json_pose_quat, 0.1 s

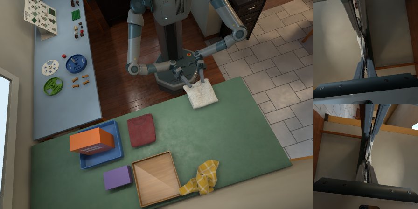R 590 -47 8, 96 27 0, 0 0 100, 9. L 588 58 8, 97 -25 0, 0 0 -100, 9. Base. Camera 1191 -297 1244, -40 -3 -91, 28 95 -16
{"right": {"position": [0.590, -0.047, 0.008], "rotation": [0.427, 0.428, 0.563, 0.563], "gripper": 0.009}, "left": {"position": [0.588, 0.058, 0.008], "rotation": [0.432, -0.434, 0.559, -0.559], "gripper": 0.009}, "base": [0.000, 0.000, 0.000]}

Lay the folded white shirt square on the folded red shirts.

{"right": {"position": [0.588, -0.047, 0.009], "rotation": [0.428, 0.428, 0.562, 0.564], "gripper": 0.006}, "left": {"position": [0.585, 0.058, 0.008], "rotation": [0.433, -0.434, 0.558, -0.560], "gripper": 0.004}}
